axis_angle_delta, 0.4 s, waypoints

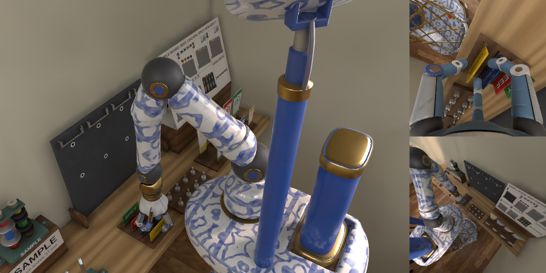R 319 123 56, 0 0 -100, 100 -4 0, 44, tips 0 -30 146, 26 15 146, -26 15 146. Base. Camera -204 691 1088, 39 -65 -65, -86 -51 0

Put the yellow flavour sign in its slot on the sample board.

position: 0.0 0.0 -0.5; rotation: 0.59 -0.35 -0.72 0.1; gripper: 4.4; thumb: 0.0 -0.1 0.0; index: 0.0 0.0 0.0; middle: 0.0 0.0 0.0
